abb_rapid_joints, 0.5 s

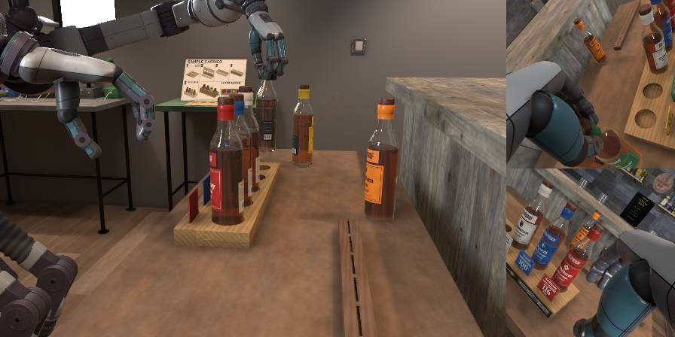R joints 111 114 -75 128 97 -34 0, 540 -520 197, 33 8 -94, 91 24 34, 60, tips 21 18 153, 30 98 155, 6 98 155. L joints 142 41 -96 95 105 -59 0, 789 59 271, -1 0 -100, -59 81 1, 17, tips 22 -39 153, 29 -76 154, 5 -77 155. Torso joints 354. Camera 765 -1247 335, -1 97 -25, 100 1 0
T_ROB_R: MoveAbsJ [110.6,113.8,-74.6,127.7,96.6,-33.7,-0.3], vmax, fine, tool0;
T_ROB_R: g_MoveTo 59.9;
T_ROB_R: Set_thumb [21.1,17.9,152.9];
T_ROB_R: Set_index [29.8,98.2,154.6];
T_ROB_R: Set_middle [5.6,98.3,154.8];
T_ROB_L: MoveAbsJ [142.0,40.9,-95.9,94.7,105.2,-59.1,0.1], vmax, fine, tool0;
T_ROB_L: g_MoveTo 16.9;
T_ROB_L: Set_thumb [21.7,-38.9,152.6];
T_ROB_L: Set_index [29.2,-75.7,154.1];
T_ROB_L: Set_middle [5.3,-76.7,154.6];
Set_torso [353.6];

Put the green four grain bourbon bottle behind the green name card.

T_ROB_R: MoveAbsJ [110.4,113.9,-75.0,127.8,96.4,-33.3,-0.4], vmax, fine, tool0;
T_ROB_R: g_MoveTo 60.1;
T_ROB_R: Set_thumb [21.2,17.5,153.0];
T_ROB_R: Set_index [30.0,98.6,154.6];
T_ROB_L: MoveAbsJ [148.2,35.2,-102.3,100.2,90.5,-57.5,34.8], vmax, fine, tool0;
T_ROB_L: g_MoveTo 1.9;
T_ROB_L: Set_thumb [25.6,-70.5,140.5];
T_ROB_L: Set_index [28.9,-54.7,146.0];
T_ROB_L: Set_middle [6.3,-64.8,149.6];
Set_torso [356.7];
